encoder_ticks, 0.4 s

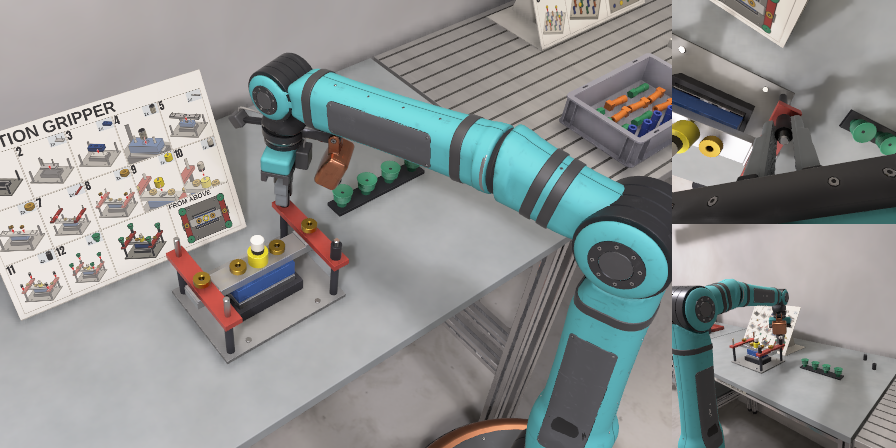R joints -16 -2 100 0 81 156, 619 161 125, 0 0 -100, 64 -77 0, 18. Base. Camera -172 696 1031, 54 -45 -72, -60 -80 4
1865,2031,3184,2049,2975,3824,18,0,0,2048

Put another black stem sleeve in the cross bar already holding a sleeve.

1866,2029,3188,2051,2968,3823,29,0,0,2048
